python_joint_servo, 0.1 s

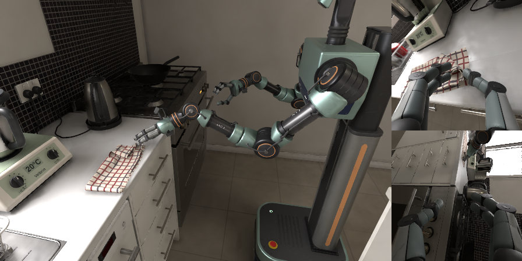R joints -8 28 133 60 -49 -25, 498 -142 979, 71 66 -26, 19 18 97, 52, tips 0 -35 146, 12 34 147, -12 34 147. L joints 31 -8 84 -36 -57 80, 750 270 939, 82 38 -44, 8 -83 -55, 21, tips 0 20 146, 12 -17 147, -12 -18 147. Torso joints 643. Camera 345 1008 1432, 20 -85 -49, -97 -22 -2
right.servo_j([-0.147, 0.483, 2.329, 1.041, -0.861, -0.431])
right.gripper.move(0.052)
right.move_thumb(0.000, -0.035, 0.146)
right.move_index(0.012, 0.034, 0.147)
right.move_middle(-0.012, 0.034, 0.147)
left.servo_j([0.539, -0.146, 1.471, -0.623, -0.993, 1.395])
left.gripper.move(0.021)
left.move_thumb(0.000, 0.020, 0.146)
left.move_index(0.012, -0.017, 0.147)
left.move_middle(-0.012, -0.018, 0.147)
torso.move(0.643)

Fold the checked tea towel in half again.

left.servo_j([0.515, -0.159, 1.526, -0.632, -1.015, 1.364])
left.gripper.move(0.027)
left.move_thumb(0.000, 0.023, 0.145)
left.move_index(0.012, -0.021, 0.147)
left.move_middle(-0.012, -0.022, 0.146)
